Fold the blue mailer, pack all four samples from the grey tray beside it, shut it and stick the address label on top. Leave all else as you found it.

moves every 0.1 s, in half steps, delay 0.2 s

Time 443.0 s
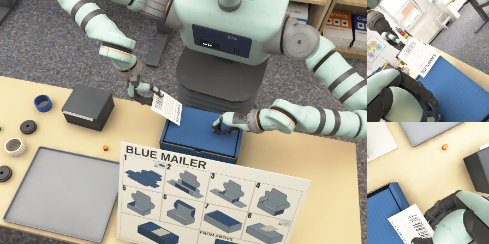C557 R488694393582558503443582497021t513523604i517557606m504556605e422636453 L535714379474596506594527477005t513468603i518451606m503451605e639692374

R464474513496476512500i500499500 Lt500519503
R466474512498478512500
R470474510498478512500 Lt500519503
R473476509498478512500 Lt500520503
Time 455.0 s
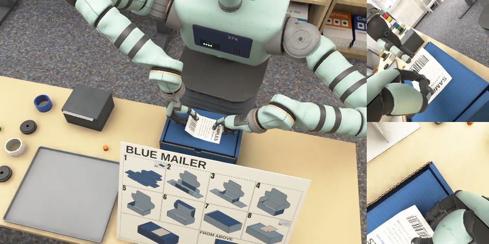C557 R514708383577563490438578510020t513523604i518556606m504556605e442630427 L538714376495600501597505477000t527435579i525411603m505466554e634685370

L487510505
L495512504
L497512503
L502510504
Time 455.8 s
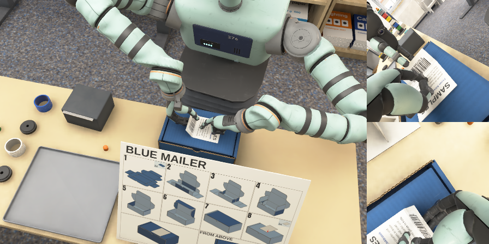C557 R515709383577563490438578510021t513523604i518558605m504556605e443631427 L532718377493600501597507477000t527435579i524404601m505466554e629689367

Li500506502
hold
Li500507503
L499508503i500509503
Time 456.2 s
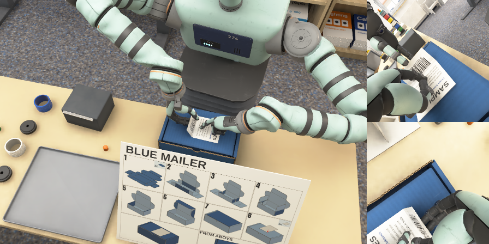C557 R515708383577563490438578510020t513523604i518556605m504556605e442631427 L532718377492600502597508477000t527435579i524403600m505466554e629690367

R494498502 Li500509504
R493500503 Li500508503
R490502502 Li500508503
R490502502 Li499510503
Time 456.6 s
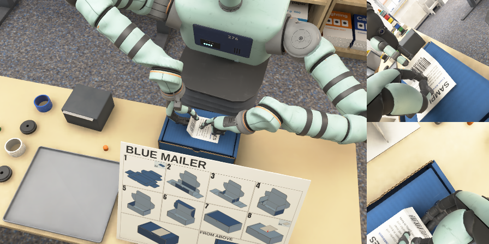C557 R514709383577563490438578510020t513523604i518556605m504556605e442631427 L532718377492600502597508477000t527435579i524404600m505466554e629690367

R493500503
R495500504
Li500509504
Li500510504
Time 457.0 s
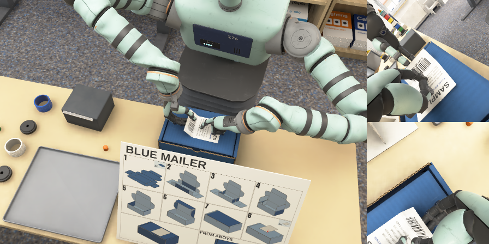C557 R512709383577563490438578510020t513523604i518556605m504556605e441631428 L532718377492600502597508477000t527435579i524405600m505466554e629690367

hold
Li499513504
hold
R494496502 Li499514505
R491496504
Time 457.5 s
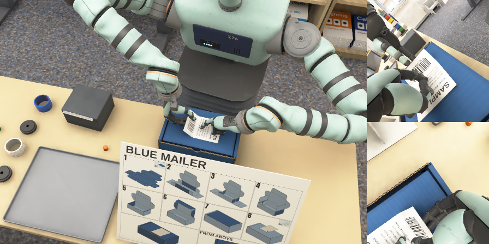C557 R512710383577563490438578510020t513523604i518556605m504556605e441631428 L532718377492600502597509477000t527435579i524405601m505466554e629690367

R488498503 Li499514505
R488498503
R489498505 Li499515504
R487496505
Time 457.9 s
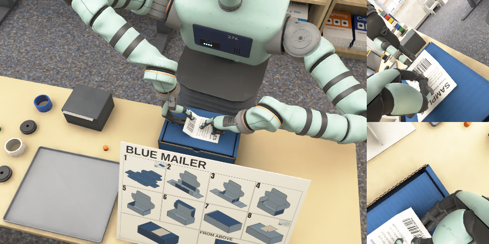C557 R511709384577563490438578510020t513523604i518556605m504556605e440632429 L532718377492600502597509477000t527435579i524405601m505466554e629690367

R483496505
R481494506
R482492508 Li499515504
R483490507 Li499516504
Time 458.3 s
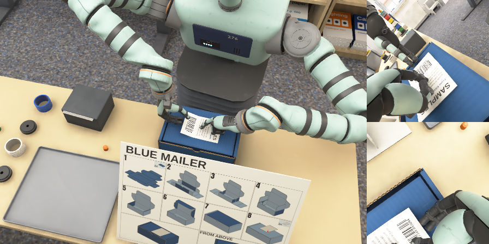C557 R508709384577563490438578510020t513523604i518556605m504556605e437632431 L532718377492600502597509477000t527435579i524406601m505466554e629690367

R491494504
hold
R500498500 Li499516504
Li499517504
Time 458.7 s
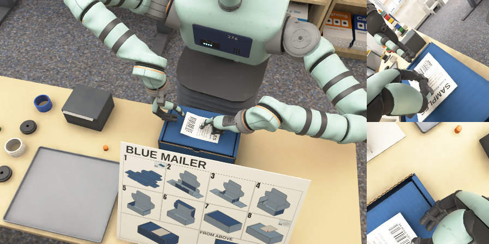C557 R504708386577563490438578510020t513523604i518556605m504556605e435632434 L532718378492600502597509477000t527435579i524406601m505466554e629690367

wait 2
R501498497
Li499518504
R500498500
Li499518505
hold
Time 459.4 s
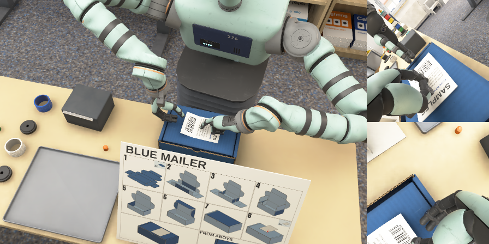C557 R504708385577563490438578510020t513523604i518556605m504556605e435632433 L532718377492600502597509477000t527435579i524407601m505466554e629690367

hold
R490484502 L504500500i499519505
R474466506 L503486501
R467458509501498502500 L499480503i499517503
R466458512500494504500 L495480504i498512501
R466462516498492505500 L487482505i500496499
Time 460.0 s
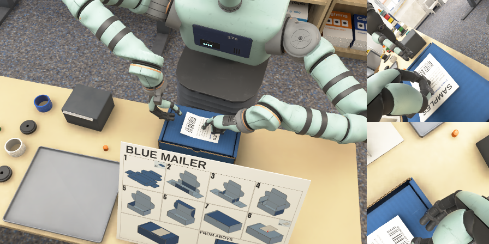C557 R501705385577563490438578510020t513523604i518556605m504556605e433632437 L532716377493600502597507477000t527435579i524416605m505466554e629689367

R465464519499488507500 L477484507i500488498
R464468522499486509500 L473490507i501487498
R464472522501484508500 L474496506i501490498
R464474522501482508500 L479500507i501493498
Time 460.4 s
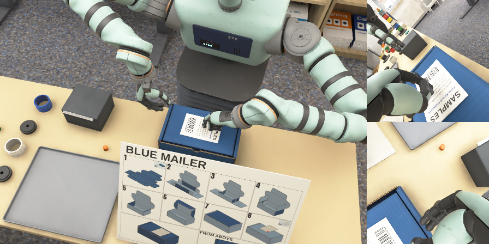C557 R494697389575566494434575506020t513523604i518556605m504556605e429631445 L529713378495600501597505477000t527435580i523420605m505466554e624686364

R464474522499480509500 L483506507
R466476523499480507500 L489512505
R470476521500482506500 L494514502
R473480518501484508500 L498516501
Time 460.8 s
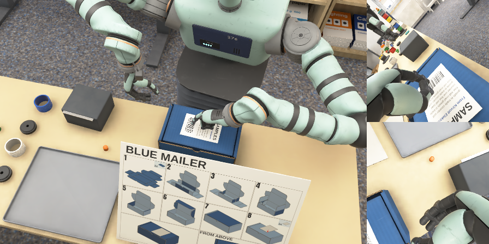C557 R485691394571570504430571496020t513523604i518556605m504556605e425631453 L524713379495600501597505477000t527435580i524409603m505466554e619687362

R473484518499484509500e488512514 L502516499
R475484519499484507500 L503512501
R479484517499486507500 L501510502i499500500
R483486516499486507500 L499510503
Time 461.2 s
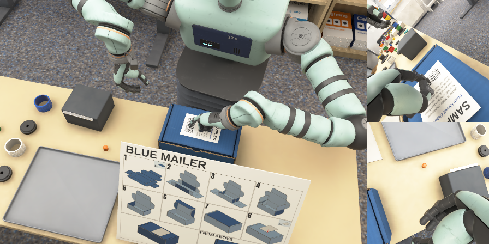C557 R478688399566574512427567487020t513523604i518556605m504556605e423633458 L523717379495600501597505477000t527435580i525407602m505466554e619690363

R485488515500486504500 L501512502
R489492509
R493496503501498502500 Li500503501
hold
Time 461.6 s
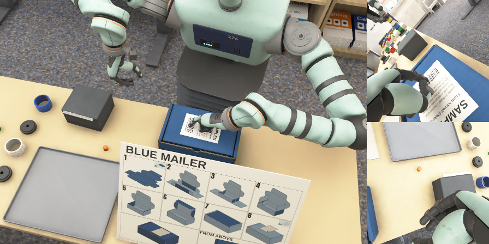C557 R474685403561577518426564478020t513523604i518556605m504556605e421634462 L523718379493600501597507477000t527435580i524405601m505466554e620691363

Li500505502
R501498502
Li500506502
R499498503 Li500507502
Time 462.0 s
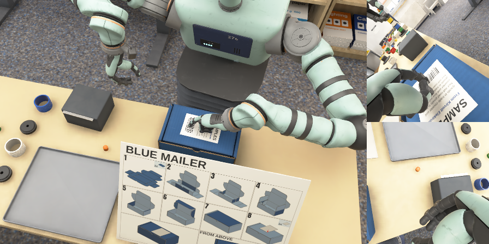C557 R473685403560578519426563478020t513523604i518556605m504556605e421634462 L523718379492600502597508477000t527435580i524405601m505466554e620691363

hold
R499498503 Li500506502
hold
Li499506503
Li499507503
R497496503498498501500t500494500i500505500m499505500 L501502502
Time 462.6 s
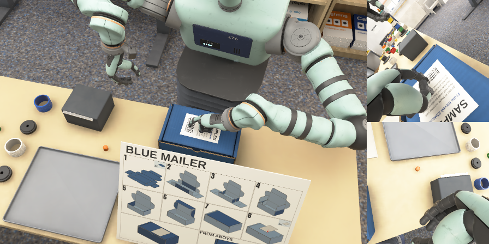C557 R473685403560578519426563478020t513523604i518556605m504556605e421634462 L523718379492600502597508477000t527435580i525405600m505466554e620691363

R487494505t500489500i500511500m499511500 L503488501i499509503
R480492508499496503500t500484500i500515500m500515500 L513474499
R479488511498494505500t500483500i500517500m500517500 L533474495i500506502
R481486512499494507500t500482500i500518500m500517500 L552480494i500497500
R481486512499494507500t500482499i500514500m500518500e492512506 L563490491i501495499
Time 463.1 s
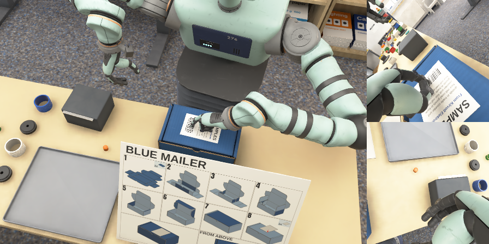C557 R470684404559578520426562476040t513513604i518566605m503566605e420635464 L524715379494600501597506477000t527435580i524413603m505466554e620689363

R480488510499494507500t500482496i500516496m500518498 L564498488i500495498
R482492508498494505500t500483493i500516492m500517493 L554506490
R485494506498494505500t499484491i500518489m500516490 L538512493
R489494505t499484488i500515489m500515489 L520516496
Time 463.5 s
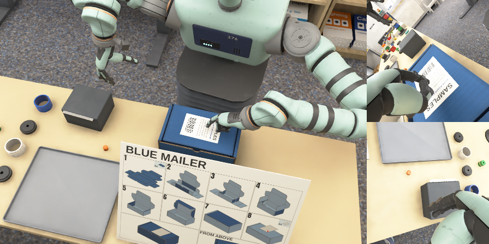C557 R466682406554581521424558471080t513490603i518588605m503589605e418637467 L537713376494600500597506477000t527435580i524409603m505466554e633685369

R493496503499498503500t500489491i500512491m500511492 L507518497
L502516499
Rt501498497i500503497m500503498 L501514502
L501514502
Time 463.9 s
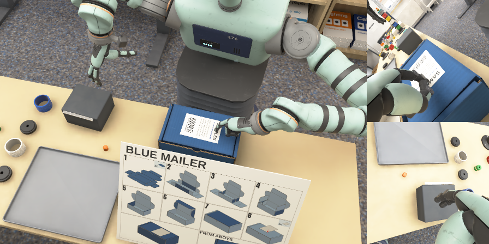C557 R463681407551583522423556468080t512471591i518607593m503608593e418638469 L542717375494600501597506477000t527435580i524408602m505466554e638685373

R498498501 L501516502
Li501502501
R496500502
hold
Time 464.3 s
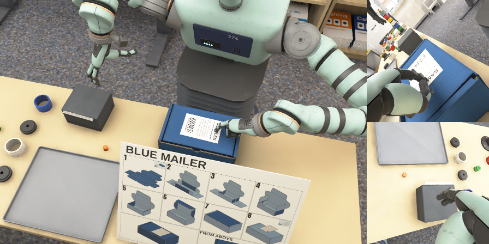C557 R463681407551583522423555468080t513469589i518610590m503611591e418638469 L543718375492600501597508477000t527435580i524405600m505466554e639686374

Li501504502
L497510503
Li501505502
R496496502 Li500506503
Li500506503
Li500507503
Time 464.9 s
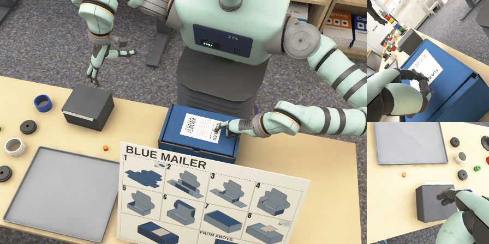C557 R463682407551583522423555468080t513469589i518610590m503611591e418638469 L542718375491600502597509477000t527435580i525404600m505466554e639687374

hold
hold
L501496502i500507503
L502478499i500508503
L504460500497498493500
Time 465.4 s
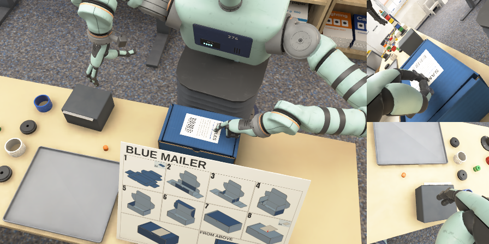C557 R462681407551583522423555468080t513469589i518610590m503611591e418638469 L542718375491600502597509477000t527435580i524405601m505466554e639687374

L512448502498494494500i500502500
L526438500498490494500i500496498
L539432495500484494500
R501498502 L549436493499480492500i500496499
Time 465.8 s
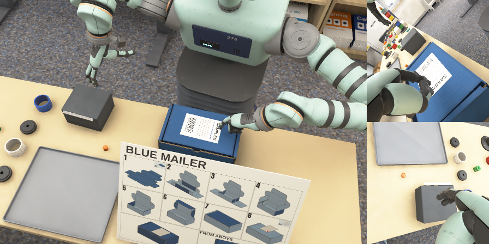C557 R462681407551583522423556468080t513469589i518610590m503611591e418638469 L544709374495600500598505480000t527435580i524413604m505466554e639681373

L558442493499480492500
L560450494501478491500
L560460493501474491500
L563468491500472489500
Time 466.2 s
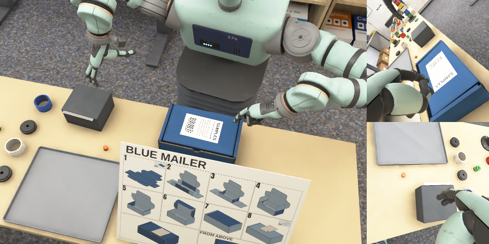C557 R462681407551583522423556468080t513469589i518610590m503611591e418638469 L555696373501600499600499494000t527435580i524407602m505466554e647668381

L562474492500474489500
L539484495501484493500
hold
hold
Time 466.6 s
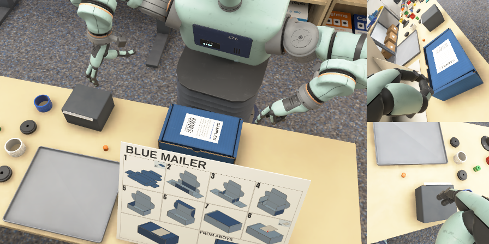C557 R462681407551583522423556468080t513469589i518610590m503611591e418638469 L568689370508600500599492514000t527435580i524408602m505466554e655657396

hold
hold
hold
L503498503
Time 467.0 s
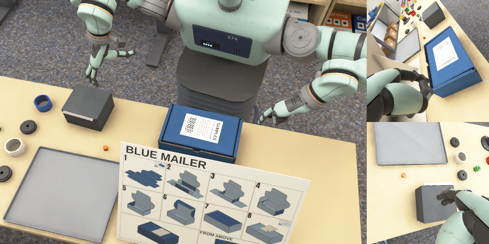C557 R462682407551583522423556468080t513469589i518610590m503611591e418638469 L568690370508600501599492515000t527435580i524408602m505466554e655656397

hold
hold
hold
Lt500501502i499500500m500500501
Lt499513513i498501501m500501511
